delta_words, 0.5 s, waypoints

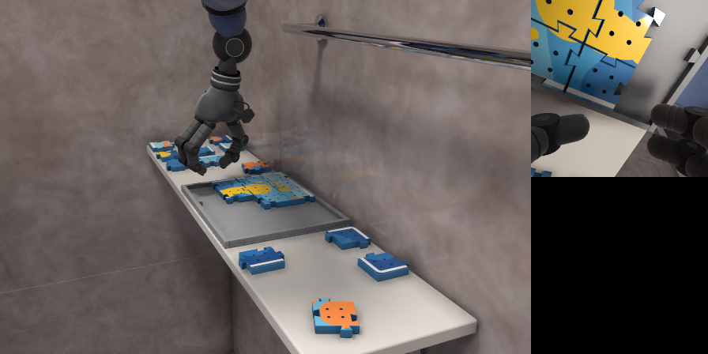R -118 350 1073, -20 98 6, -69 -10 -72, 52, tips 0 -38 163, 15 37 163, -15 36 164. Base. Camera 403, 0 33 94, 100 0 0

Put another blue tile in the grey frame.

R left 47 down 5 away 94 tipnear 4 ccw 40 tipright 11 open 1t500500500i500501500m500500500 B500500500
